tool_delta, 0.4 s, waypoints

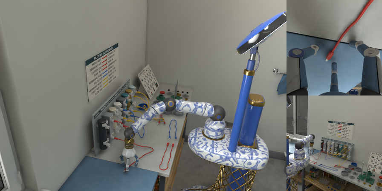R -73 1137 1280, -2 99 -11, 82 -4 -57, 76, tips 0 -43 145, 46 25 148, -37 21 145. Base. Camera 1158, 1 43 90, 100 -2 0

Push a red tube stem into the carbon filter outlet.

R496503462500500500495t500499499i492496498m500500500 B500500500
